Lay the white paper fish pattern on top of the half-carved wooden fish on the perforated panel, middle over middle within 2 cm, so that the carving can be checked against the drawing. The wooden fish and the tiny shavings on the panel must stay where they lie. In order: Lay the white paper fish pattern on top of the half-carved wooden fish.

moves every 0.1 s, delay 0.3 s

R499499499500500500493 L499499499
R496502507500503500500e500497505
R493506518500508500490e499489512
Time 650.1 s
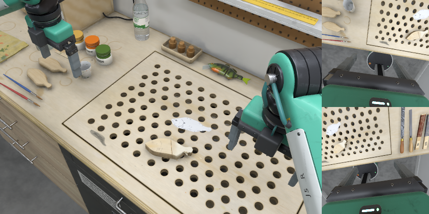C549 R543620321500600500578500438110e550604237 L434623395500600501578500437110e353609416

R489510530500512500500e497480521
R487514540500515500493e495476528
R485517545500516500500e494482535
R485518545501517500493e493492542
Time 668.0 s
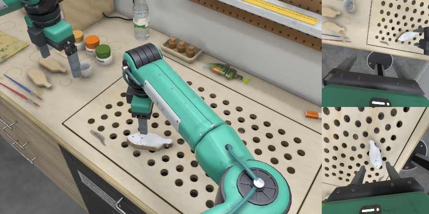C549 R487662380500600500484500401062e530609297 L434623395500600500578500437110e353609415

R499498498
R500499498
hold
hold
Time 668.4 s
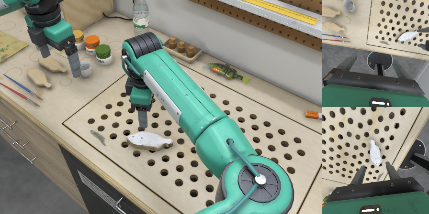C549 R487657380500600499484500401062e530605297 L434623395500600500578500437110e353609416

hold
hold
hold
hold
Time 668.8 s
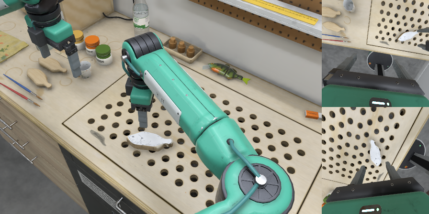C549 R487657380500600499484499401062e530605297 L434623395500600500578500437110e353609416

hold
hold
hold
hold
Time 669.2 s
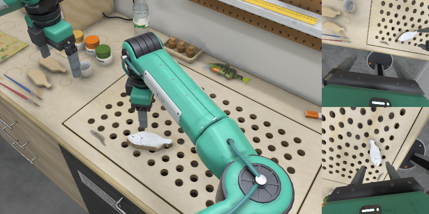C549 R487657380500600499484499401062e530605297 L434623395500600500578500437110e353609416

done
